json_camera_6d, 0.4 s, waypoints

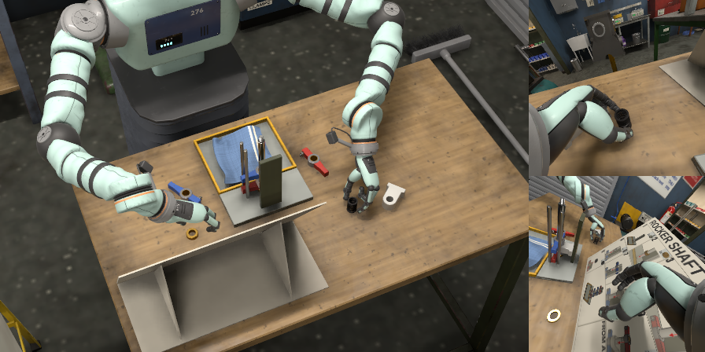R -140 97 1674, 4 39 92, 99 8 -8, 43, tips 13 11 105, 18 67 105, 3 67 105. L 206 61 1874, -38 77 50, -62 -62 48, 20, tips 13 -17 104, 13 -62 105, 5 -37 62. Base. Camera 1549, -1 -61 -79
{"right": {"position": [-0.140, 0.097, 1.674], "rotation": [0.107, -0.918, 0.381, 0.993, 0.083, -0.079], "gripper": 0.043, "thumb": [0.013, 0.011, 0.105], "index": [0.018, 0.067, 0.105], "middle": [0.003, 0.067, 0.105]}, "left": {"position": [0.206, 0.061, 1.874], "rotation": [-0.687, 0.126, -0.716, -0.618, -0.620, 0.484], "gripper": 0.020, "thumb": [0.013, -0.017, 0.104], "index": [0.013, -0.062, 0.105], "middle": [0.005, -0.037, 0.062]}, "base": [0.000, 0.000, 0.000]}

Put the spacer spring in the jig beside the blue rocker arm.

{"right": {"position": [-0.140, 0.097, 1.674], "rotation": [0.107, -0.918, 0.381, 0.993, 0.083, -0.079], "gripper": 0.043, "thumb": [0.013, 0.011, 0.105], "index": [0.018, 0.067, 0.105], "middle": [0.003, 0.066, 0.105]}, "left": {"position": [0.206, 0.061, 1.874], "rotation": [-0.687, 0.126, -0.716, -0.618, -0.619, 0.484], "gripper": 0.011, "thumb": [0.013, -0.024, 0.104], "index": [0.013, -0.054, 0.105], "middle": [0.005, -0.037, 0.062]}, "base": [0.000, 0.000, 0.000]}
